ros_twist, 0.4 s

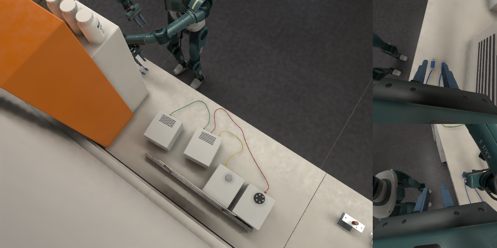R 337 -52 265, -8 64 -77, 99 12 0, 28. L 495 56 91, -8 57 -81, 99 14 0, 36. Base. Camera 902 1011 1711, -17 -23 -96, -70 71 -5

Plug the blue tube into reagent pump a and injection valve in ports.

right_twist: {linear: {x: 0.000, y: 0.000, z: 0.000}, angular: {x: 0.00, y: 0.00, z: 0.00}}
right_gripper: {position: 0.028}
left_twist: {linear: {x: -0.007, y: 0.017, z: -0.084}, angular: {x: -0.01, y: 0.00, z: 0.00}}
left_gripper: {position: 0.036}
cmd_vel: {linear: {x: 0.000, y: 0.000}, angular: {z: 0.000}}
